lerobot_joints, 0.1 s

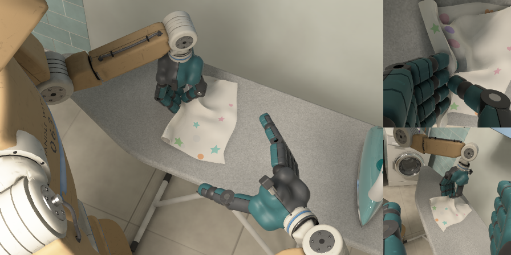R joints 20 31 91 105 -98 -3, 460 -152 1205, -14 93 -34, 90 26 34, 156, tips 0 -96 181, 43 93 184, 14 93 184, -14 93 184, -43 93 184. L joints 14 0 94 2 -105 150, 475 208 951, 4 -2 -100, 82 -56 4, 0, tips 0 15 179, 43 -7 183, 14 -7 183, -14 -7 183, -43 -7 183. Torso joints 740. Camera 113 -587 2240, 23 46 -86, 92 -38 5
{"right_j1.pos": 20.0, "right_j2.pos": 31.5, "right_j3.pos": 90.7, "right_j4.pos": 104.5, "right_j5.pos": -98.1, "right_j6.pos": -3.4, "right_grip.pos": 100, "right_thumb_x.pos": 0.0, "right_thumb_y.pos": -95.9, "right_thumb_z.pos": 180.6, "right_index_x.pos": 42.7, "right_index_y.pos": 93.0, "right_index_z.pos": 183.6, "right_middle_x.pos": 14.2, "right_middle_y.pos": 93.0, "right_middle_z.pos": 183.6, "right_ring_x.pos": -14.2, "right_ring_y.pos": 93.0, "right_ring_z.pos": 183.6, "right_little_x.pos": -42.7, "right_little_y.pos": 93.0, "right_little_z.pos": 183.6, "left_j1.pos": 14.5, "left_j2.pos": 0.4, "left_j3.pos": 94.2, "left_j4.pos": 2.3, "left_j5.pos": -105.5, "left_j6.pos": 150.4, "left_grip.pos": 0, "left_thumb_x.pos": 0.0, "left_thumb_y.pos": 14.9, "left_thumb_z.pos": 179.2, "left_index_x.pos": 42.7, "left_index_y.pos": -6.8, "left_index_z.pos": 183.1, "left_middle_x.pos": 14.2, "left_middle_y.pos": -6.8, "left_middle_z.pos": 183.1, "left_ring_x.pos": -14.2, "left_ring_y.pos": -6.8, "left_ring_z.pos": 183.1, "left_little_x.pos": -42.7, "left_little_y.pos": -6.8, "left_little_z.pos": 183.1, "t1.pos": 740.0}

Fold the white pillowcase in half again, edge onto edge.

{"right_j1.pos": 20.0, "right_j2.pos": 31.5, "right_j3.pos": 90.6, "right_j4.pos": 104.5, "right_j5.pos": -98.1, "right_j6.pos": -3.4, "right_grip.pos": 100, "right_thumb_x.pos": 0.0, "right_thumb_y.pos": -95.8, "right_thumb_z.pos": 180.6, "right_index_x.pos": 42.7, "right_index_y.pos": 92.8, "right_index_z.pos": 183.7, "right_middle_x.pos": 14.2, "right_middle_y.pos": 92.8, "right_middle_z.pos": 183.7, "right_ring_x.pos": -14.2, "right_ring_y.pos": 92.8, "right_ring_z.pos": 183.7, "right_little_x.pos": -42.7, "right_little_y.pos": 92.8, "right_little_z.pos": 183.7, "left_j1.pos": 14.9, "left_j2.pos": 0.4, "left_j3.pos": 94.6, "left_j4.pos": 2.5, "left_j5.pos": -105.6, "left_j6.pos": 150.6, "left_grip.pos": 0, "left_thumb_x.pos": 0.0, "left_thumb_y.pos": 7.8, "left_thumb_z.pos": 176.0, "left_index_x.pos": 42.7, "left_index_y.pos": -3.5, "left_index_z.pos": 181.8, "left_middle_x.pos": 14.2, "left_middle_y.pos": -3.5, "left_middle_z.pos": 181.8, "left_ring_x.pos": -14.2, "left_ring_y.pos": -3.6, "left_ring_z.pos": 181.8, "left_little_x.pos": -42.7, "left_little_y.pos": -3.5, "left_little_z.pos": 181.8, "t1.pos": 740.0}
